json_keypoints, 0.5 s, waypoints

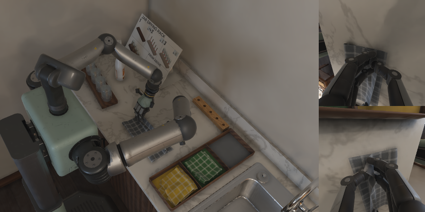R 502 -124 939, -37 3 -93, -93 0 37, 0, tips 0 -7 145, 23 -4 145, 0 10 149, -23 0 145. L 509 114 939, -37 -3 -93, 93 0 -37, 0, tips 0 5 146, 23 1 146, 0 -11 149, -23 2 146. Base. Camera -126 -766 2320, 42 49 -76, 81 -59 8
{"right": {"points": [546.6, -127.2, 1050.8, 511.5, -123.8, 935.7, 493.0, -123.7, 943.1], "thumb": [0.0, -7.3, 145.0], "index": [23.0, -3.5, 144.8], "middle": [0.0, 10.4, 148.6], "ring": [-23.0, 0.4, 145.4]}, "left": {"points": [553.5, 117.3, 1050.3, 518.8, 114.2, 935.1, 500.2, 114.2, 942.4], "thumb": [0.0, 5.0, 145.7], "index": [23.0, 0.9, 145.8], "middle": [0.0, -10.6, 149.4], "ring": [-23.0, 1.6, 145.8]}, "base": [0.0, 0.0, 0.000]}

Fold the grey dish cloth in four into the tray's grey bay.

{"right": {"points": [519.3, -127.6, 1084.8, 494.0, -123.7, 967.2, 474.9, -123.6, 973.0], "thumb": [0.0, 0.5, 141.3], "index": [23.0, -3.0, 145.4], "middle": [0.0, 0.1, 144.6], "ring": [-23.0, -1.4, 144.6]}, "left": {"points": [513.0, 118.9, 1093.9, 490.3, 115.0, 975.7, 471.1, 115.0, 981.1], "thumb": [0.0, -0.3, 143.6], "index": [23.0, 0.6, 146.0], "middle": [0.0, -1.7, 146.3], "ring": [-23.0, 1.7, 146.0]}, "base": [0.0, -0.1, 0.000]}
